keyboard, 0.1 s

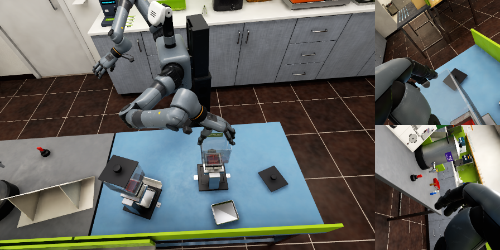R -564 689 988, -58 80 14, -50 -22 -84, 86, tips 16 -4 124, 28 98 125, 6 98 124, -17 98 121. L 68 619 401, 2 99 -11, -100 1 -4, 96, tips 16 15 121, 30 -111 121, 6 -107 124, -18 -107 121. Base. Camera 1707, -5 78 62, 100 7 0

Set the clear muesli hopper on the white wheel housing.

R> x1 L> a2 f2 i1 l1 x3
